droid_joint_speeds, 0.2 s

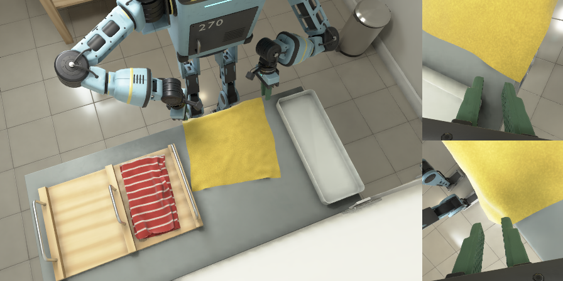R joints 102 64 -117 134 -104 61 -172, 298 -230 48, 2 20 -98, 90 -43 -7, 23. L joints 50 31 -67 136 30 -109 -10, 330 107 57, 40 -3 -92, -92 -1 -40, 24. Torso joints 509. Base. Camera 827 -370 1205, -32 16 -94, 35 93 4

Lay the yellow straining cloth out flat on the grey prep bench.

[0.22, 0.05, 0.14, 0.05, 0.33, 0.23, 0.26, 0.76, 0.41, 0.04, 0.10, -0.02, 0.82, -0.10, 0.20, 0.78, -0.002, 0.000, 0.000, 0.00]
